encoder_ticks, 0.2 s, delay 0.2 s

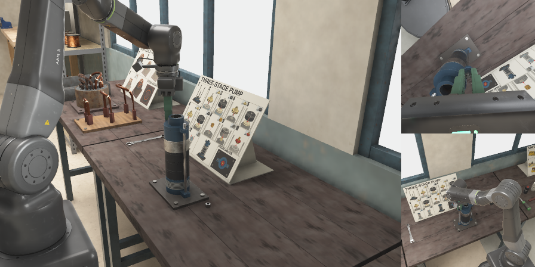R joints -32 29 87 1 64 -117, 493 205 242, 0 0 -100, 52 86 0, 12. Torso joints 472. Base. Camera 32 -768 606, 47 80 -37, 86 -51 0
1687,2383,3035,2055,2771,713,12,472,0,0,2048

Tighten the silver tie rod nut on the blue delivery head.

1687,2383,3034,2056,2771,1271,0,472,0,0,2048
